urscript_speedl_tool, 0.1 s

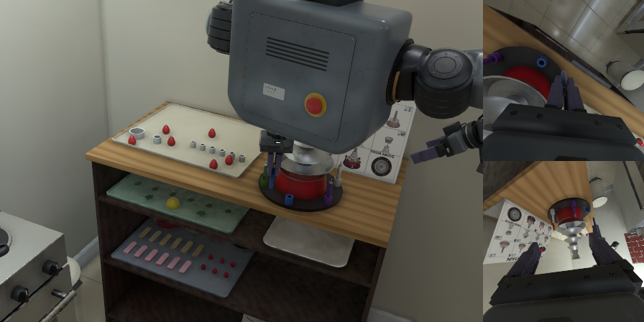R 542 591 1178, -58 64 50, -65 0 -76, 94. L 148 737 1276, 0 100 0, -100 0 -1, 11. Base. Camera 861, 4 49 87, 100 -7 0

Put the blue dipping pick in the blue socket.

speedl(in_tool([0.000, 0.000, 0.000, 0.00, 0.00, 0.00]), a=5) # right
rq_move(0) # right
speedl(in_tool([0.018, -0.092, 0.001, 0.00, 0.00, 0.67]), a=5) # left
rq_move(255) # left
set_base([0.000, 0.000, 0.00])
